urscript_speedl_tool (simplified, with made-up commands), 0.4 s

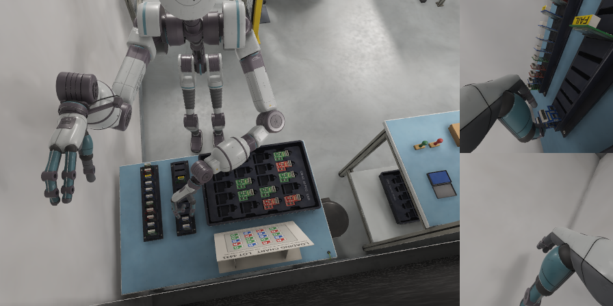R -345 678 209, 4 59 -81, 2 -81 -59, 119, tips 21 -14 152, 30 130 154, 6 130 154. L -197 1472 307, 12 69 -71, 99 -1 16, 26, tips 21 -26 153, 22 -91 155, 8 -54 92. Base. Camera 1582, 2 92 40, 100 -2 0

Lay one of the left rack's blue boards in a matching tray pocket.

right: speedl(in_tool([0.000, 0.000, 0.000, 0.00, 0.00, 0.00]), a=5)
right: rq_move(0)
right: set_thumb([0.000, 0.000, 0.000])
right: set_index([0.000, 0.000, 0.000])
right: set_middle([0.000, 0.000, 0.000])
left: speedl(in_tool([0.015, -0.003, 0.040, -0.01, 0.00, 0.01]), a=5)
left: rq_move(200)
left: set_thumb([0.000, 0.000, 0.000])
left: set_index([0.000, 0.000, 0.000])
left: set_middle([0.000, 0.000, 0.000])
set_base([0.000, 0.000, 0.000])
